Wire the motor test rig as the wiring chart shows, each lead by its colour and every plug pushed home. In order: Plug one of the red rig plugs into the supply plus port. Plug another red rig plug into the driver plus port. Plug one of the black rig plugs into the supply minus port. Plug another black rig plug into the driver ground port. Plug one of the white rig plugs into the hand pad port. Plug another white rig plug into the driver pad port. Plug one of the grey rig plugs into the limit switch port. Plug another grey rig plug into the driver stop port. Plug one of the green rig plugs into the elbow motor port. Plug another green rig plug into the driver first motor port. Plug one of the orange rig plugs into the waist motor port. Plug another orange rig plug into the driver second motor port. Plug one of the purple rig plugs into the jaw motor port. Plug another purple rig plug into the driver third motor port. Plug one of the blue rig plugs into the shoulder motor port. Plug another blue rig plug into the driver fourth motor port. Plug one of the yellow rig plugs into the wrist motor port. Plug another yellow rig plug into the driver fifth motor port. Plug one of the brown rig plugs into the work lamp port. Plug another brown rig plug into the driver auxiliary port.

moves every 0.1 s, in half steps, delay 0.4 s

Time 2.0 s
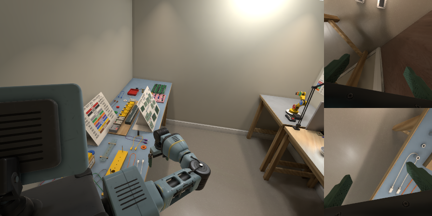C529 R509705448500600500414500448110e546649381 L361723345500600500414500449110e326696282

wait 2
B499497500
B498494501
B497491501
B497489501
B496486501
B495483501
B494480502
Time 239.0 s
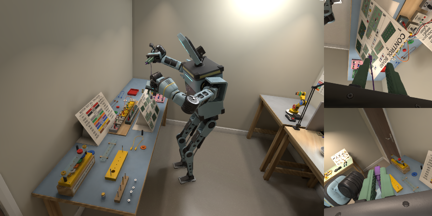C529 R476589579457525413415523548011e495606697 L487656580491585553401487503032e548630505

hold
L501500498
hold
L500500500
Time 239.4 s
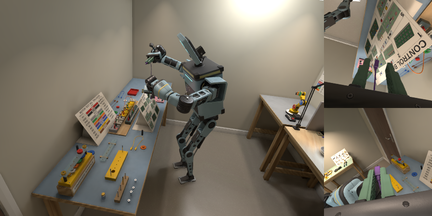C529 R476589579457525413415523548011e495606697 L487662586502584554400501503032e545632509

hold
R499500502
hold
hold
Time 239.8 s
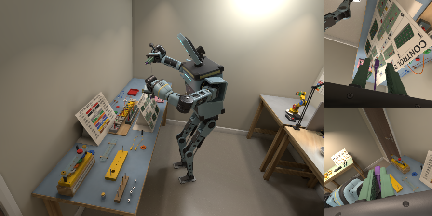C529 R476589579457525413415523548011e495606697 L488662586502585553400500502032e545632509

hold
hold
hold
hold
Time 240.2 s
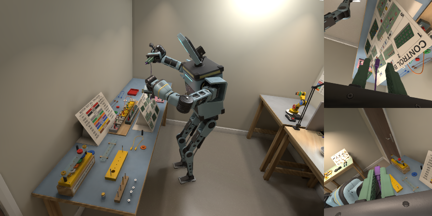C529 R476589579457525413415523548011e495606697 L487662586501585553400500502032e545632509

hold
hold
hold
hold
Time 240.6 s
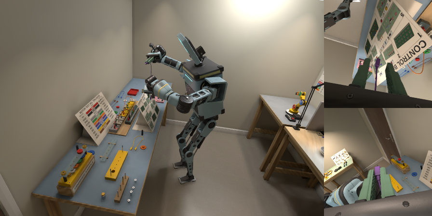C529 R476589579457525413415523548011e495606697 L487662586501585553400500502032e545632509

hold
hold
hold
L499508512504502501500
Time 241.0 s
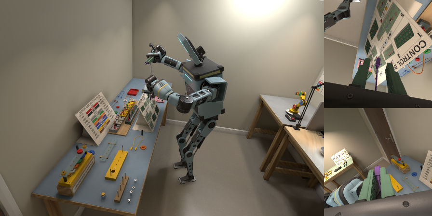C529 R476589579457525413415523548011e495606697 L487662586501585553400500502032e545632509

L496516527508506503500
L493528541510510502500
L491532550512510504500
L497534547510508502500
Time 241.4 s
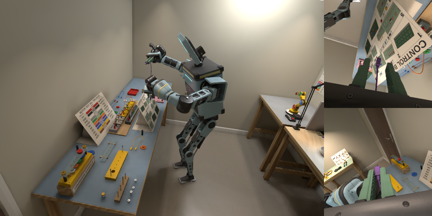C529 R476589579457525413415523548011e495606697 L487662586501585553400500502032e545633509

R500500500 L499528536506504502500
L499518522
L501512513502500501500
hold
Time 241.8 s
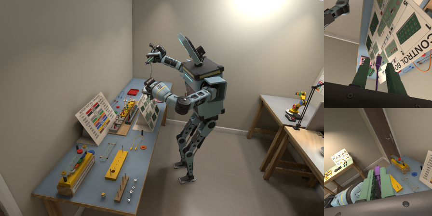C529 R476589579457525413415523548011e495606697 L486668595503580560400498509032e541639513

hold
hold
L500500500500500500468
hold
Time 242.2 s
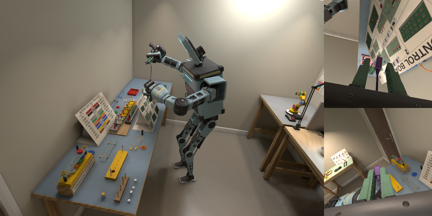C529 R476589579457525413415523548011e495606697 L486672599504579561401497510032e541641514

hold
hold
hold
hold
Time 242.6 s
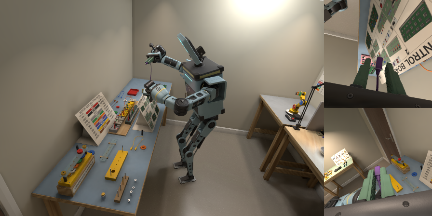C529 R476589579457525413415523548011e495606697 L486672599503579561401497510015e541641514

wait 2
B502500497
B505500489
B511500478
B517500466
B522500455
B526500445
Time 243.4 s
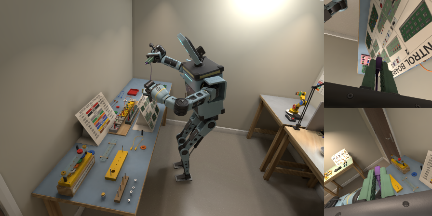C529 R475589580457524413416523549011e495606698 L486672600504579561401497511011e538641515

B530499437
B534499431
B536498426
B537498423
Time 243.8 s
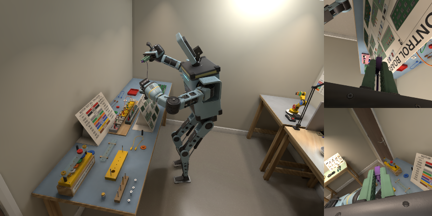C529 R463589592447525419422523558011e496606709 L475672611511579561402497522011e515641522

B537498422
B537498423
B536498425
B534499430
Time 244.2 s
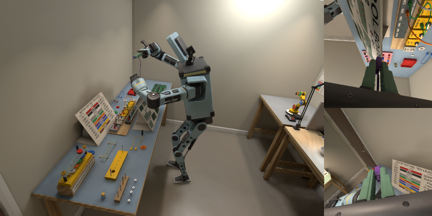C529 R443589619431525432436523573011e501606727 L459672635524579557409497542011e479641540

B530499437
B526499445
B522500453
B517500464
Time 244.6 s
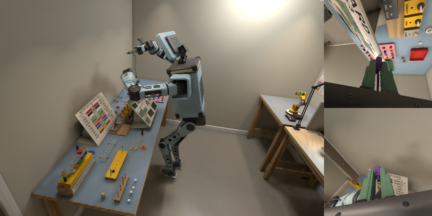C529 R429589653417525449454523586011e509606745 L448672664536579550421497561011e446641567

B512500476
B506500488
hold
hold
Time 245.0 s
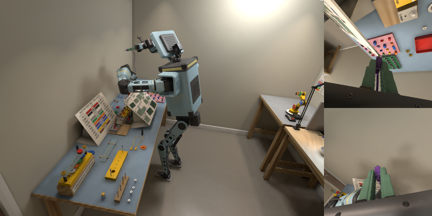C529 R424589678410524463468523592011e517606754 L445672686543579544432497573011e429641588

hold
hold
hold
hold
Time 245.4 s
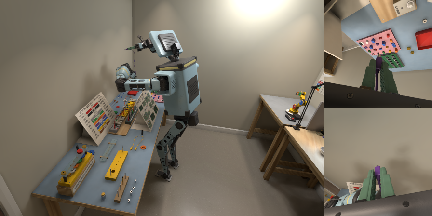C529 R424589683409525466471523593011e518606756 L445672690545579542434497575011e427641591

hold
R501502498 L501500498500502500500
R504516501501506496500 L500506493500508500500
R509534504500512490500 L498514486499518502500
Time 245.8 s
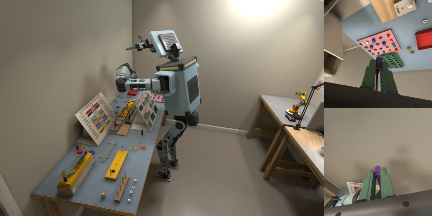C529 R423589683409525466471523593011e518606755 L445672690545579542434497575011e427641591

R519560504500522483500 L495524472498534503500
R528584505500530476500 L495534462497546505500
R533596506501536471500 L493540454497554505500
R534602507502538470500 L493542451497558505500
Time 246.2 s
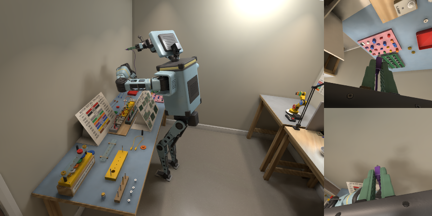C529 R424591683409527468474523594011e518606756 L445673689546579540438497578011e427642591

R537604507502540470500 L491542450497560505500e502504518
R537606507500540468500 L490542451498560506500e502500518
R538606505500540468500 L489540450497560508500
R541606504500538468500 L489542450495558507500
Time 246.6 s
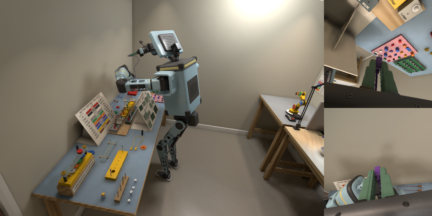C529 R430609684410543489500526597011e516606753 L443680680554581521468496595011e428645594

R538606505501536471500 L488550455497554505500
R532606503500532476500 L489558463498546503500
R523610502500522483500e475538480 L491576474499532504500
R514610500501512488500 L495592482499520504500
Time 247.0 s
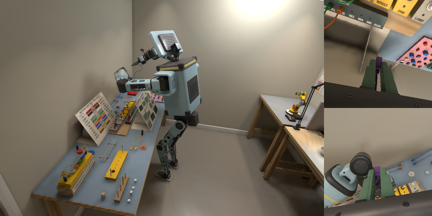C529 R439632685423562514534522592011e509608747 L441689670555584495513498599011e428646598

R508600496 L502592484
R506586485 L507584480500502500500e507532490
R510560473 L510562465
R512538462 L516542453
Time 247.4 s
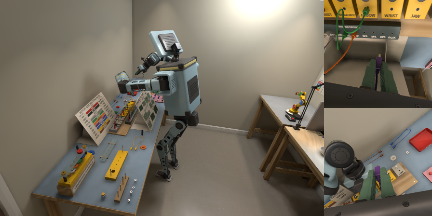C529 R445655686438573528554514583011e504616743 L439704662548585478541500591011e430652600

R513522458 L518528447
R513516460 L517522448
R511512471 L513516460
R507508480 L508508474
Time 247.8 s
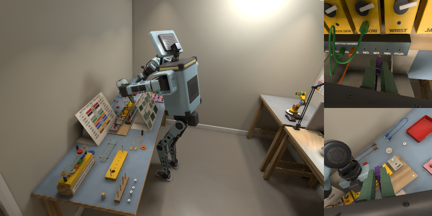C529 R447672682439574529555513582011e500624738 L441720656548585477544500590011e431658594

R504504491 L504504488
hold
L500500500
hold
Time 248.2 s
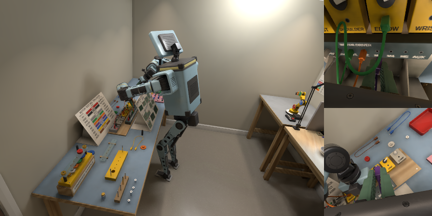C529 R449675674439574529555513582011e497626733 L444724647548585477543500590011e431659585

hold
L500500500
L502502501
L502506501
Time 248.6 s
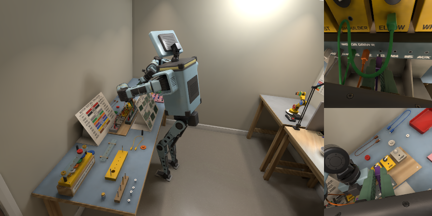C529 R449675673439574529555513582011e496626733 L445724646548585477543500590011e431660584

L503512500
L503514500
L503514500
L500512500
L500510500
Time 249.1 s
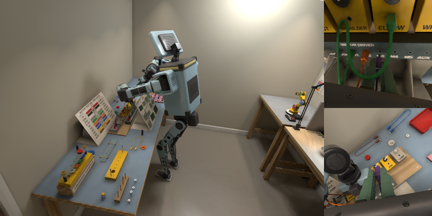C529 R449675674439574529555513582011e496626733 L445726646548585477543500590011e431660585

L500508500
hold
L500506500
hold
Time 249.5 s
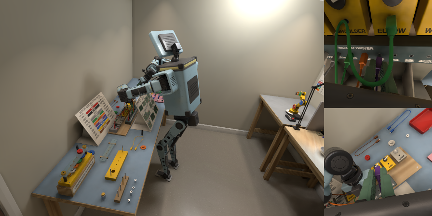C529 R449675673439574529555513582011e496626733 L445728646548585477543500590011e432661585

hold
L500508500
L500512500
L500516500
L500520500
L500522500
L500518500
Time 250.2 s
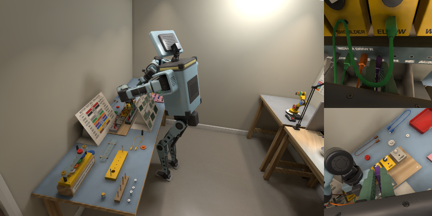C529 R449675673439574529555513582011e496626733 L445728646548585477543500590011e432662585

L500516500
hold
hold
L500508500
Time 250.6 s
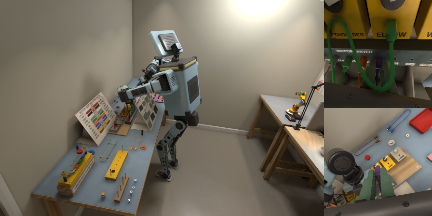C529 R450675673439574529555513582011e496626733 L445730646548584476543500590011e432662586

L500500500500500500510
L500498500
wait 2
R500500500 L498498499
L494492501
